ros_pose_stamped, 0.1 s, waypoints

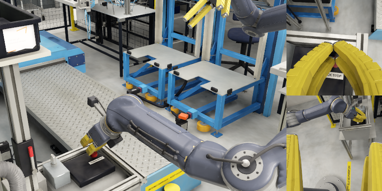R 446 -247 1210, 47 77 -44, 65 -63 -42, 110. L 795 -19 868, 51 -41 -75, -63 -78 0, 0. Camera 615 844 1478, 2 -89 -45, -100 -2 1
right_pose: {position: {x: 0.4463, y: -0.2469, z: 1.2103}, orientation: {x: -0.818, y: -0.225, z: -0.386, w: 0.363}}
right_gripper: {position: 0.1101}
left_pose: {position: {x: 0.7950, y: -0.0193, z: 0.8685}, orientation: {x: 0.883, y: -0.312, z: 0.331, w: 0.116}}
left_gripper: {position: 0.0000}

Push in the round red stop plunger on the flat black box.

right_pose: {position: {x: 0.4461, y: -0.2462, z: 1.2106}, orientation: {x: -0.818, y: -0.225, z: -0.385, w: 0.363}}
left_pose: {position: {x: 0.7981, y: 0.0253, z: 0.9177}, orientation: {x: 0.883, y: -0.312, z: 0.330, w: 0.117}}
left_gripper: {position: 0.0400}
